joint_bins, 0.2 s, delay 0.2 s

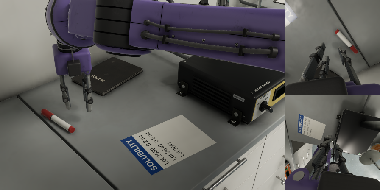R joints 107 60 -82 108 -75 84 -110, 483 -76 274, 0 0 -100, 0 -100 0, 20. L joints 89 39 -93 41 -75 72 -8, 706 223 63, 0 0 -100, 44 90 0, 40. Torso joints 538. Camera 8 606 600, 62 -56 -56, -67 -74 0

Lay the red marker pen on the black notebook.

128 128 128 128 128 128 128 39 128 132 128 128 130 127 151 102 128
